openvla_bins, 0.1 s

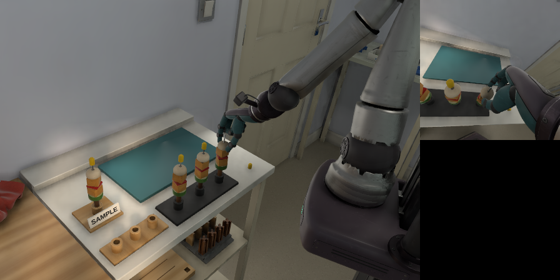R 42 8 1018, -35 85 38, -47 -52 72, 19, tips 15 23 125, 15 70 125, 6 44 68, -10 42 60, -21 40 54. Camera 710, 9 -83 -55

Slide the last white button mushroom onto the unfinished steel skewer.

128 128 128 128 128 128 68 128 126 128 128 130 128 128 128 128 128 128 128 128 128 128
